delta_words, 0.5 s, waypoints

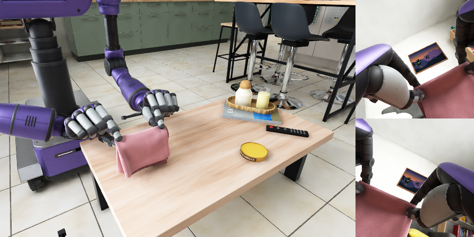R -204 427 630, 72 23 -65, 13 -97 -20, 0, tips 28 71 215, 28 101 219, 12 78 109, -18 75 98, -39 73 89. L -61 428 726, 31 24 -92, -14 97 21, 0, tips 28 -66 218, 29 -96 221, 11 -79 110, -18 -75 98, -39 -73 89. Camera 584, 0 48 88, 100 0 0

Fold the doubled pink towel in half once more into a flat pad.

R left 32 down 27 away 34 tipaway 1 tipleft 1 open 1t499510497i502486496m500500500r500501499l501500500 L left 31 down 26 away 33 tipaway 1 tipleft 1t500481494i503523492m500500500r500499499l501501501
